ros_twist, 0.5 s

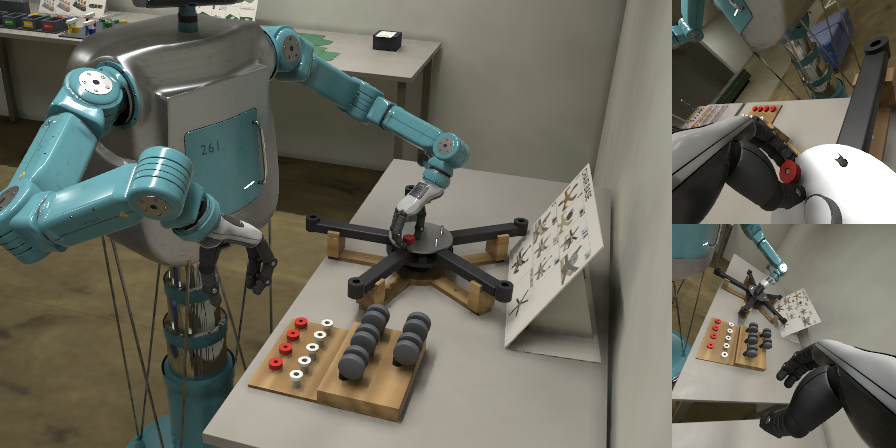R 473 -344 370, 0 0 -100, 26 97 0, 46, tips 15 16 125, 23 77 125, 6 77 126. L 341 363 111, 0 1 -100, 22 98 1, 36, tips 15 -21 125, 23 -72 126, 7 -72 125. Base. Camera 1116 -998 941, -52 72 -46, 80 59 2

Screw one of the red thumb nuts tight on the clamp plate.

right_twist: {linear: {x: 0.000, y: 0.000, z: 0.000}, angular: {x: 0.00, y: 0.00, z: 0.00}}
right_gripper: {position: 0.046}
right_thumb: {thumb_x: 0.000, thumb_y: 0.000, thumb_z: 0.000}
right_index: {index_x: 0.000, index_y: 0.000, index_z: 0.000}
right_middle: {middle_x: 0.000, middle_y: 0.000, middle_z: 0.000}
left_twist: {linear: {x: 0.002, y: 0.001, z: 0.000}, angular: {x: 0.00, y: 0.01, z: 2.06}}
left_gripper: {position: 0.036}
left_thumb: {thumb_x: 0.000, thumb_y: 0.000, thumb_z: 0.000}
left_index: {index_x: 0.000, index_y: 0.000, index_z: 0.000}
left_middle: {middle_x: 0.000, middle_y: 0.000, middle_z: 0.000}
cmd_vel: {linear: {x: 0.000, y: 0.000}, angular: {z: 0.000}}
